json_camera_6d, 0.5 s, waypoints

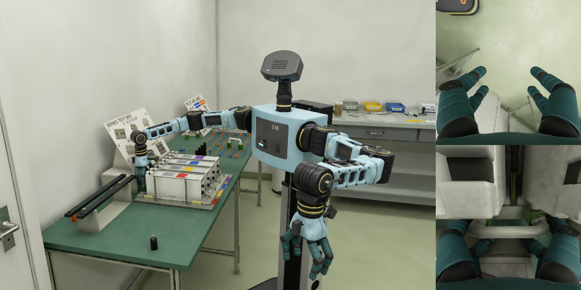R -358 175 1691, 10 96 28, -25 30 -92, 107, tips 19 -61 131, 19 63 131, -19 25 130, -19 -26 130. L 212 286 830, -1 96 29, 53 25 -81, 69, tips 19 42 131, 19 -43 131, -19 -43 131, -19 42 131. Base. Camera 725, -1 -95 -30
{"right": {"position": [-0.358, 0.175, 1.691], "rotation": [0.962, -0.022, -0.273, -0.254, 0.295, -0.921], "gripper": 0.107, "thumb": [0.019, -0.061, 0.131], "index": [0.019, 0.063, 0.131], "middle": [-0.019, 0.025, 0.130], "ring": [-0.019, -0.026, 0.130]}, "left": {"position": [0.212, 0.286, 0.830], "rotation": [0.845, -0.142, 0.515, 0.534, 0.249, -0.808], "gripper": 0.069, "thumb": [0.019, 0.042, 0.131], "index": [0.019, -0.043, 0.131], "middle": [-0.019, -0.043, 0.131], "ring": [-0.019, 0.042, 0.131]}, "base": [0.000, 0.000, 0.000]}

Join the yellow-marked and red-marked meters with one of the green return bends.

{"right": {"position": [-0.358, 0.176, 1.692], "rotation": [0.962, -0.021, -0.273, -0.255, 0.294, -0.921], "gripper": 0.112, "thumb": [0.019, -0.068, 0.129], "index": [0.019, 0.071, 0.128], "middle": [-0.019, 0.025, 0.130], "ring": [-0.019, -0.025, 0.130]}, "left": {"position": [0.212, 0.286, 0.830], "rotation": [0.846, -0.141, 0.515, 0.534, 0.248, -0.808], "gripper": 0.070, "thumb": [0.019, 0.042, 0.132], "index": [0.019, -0.043, 0.131], "middle": [-0.019, -0.043, 0.131], "ring": [-0.019, 0.042, 0.131]}, "base": [0.000, 0.000, 0.000]}
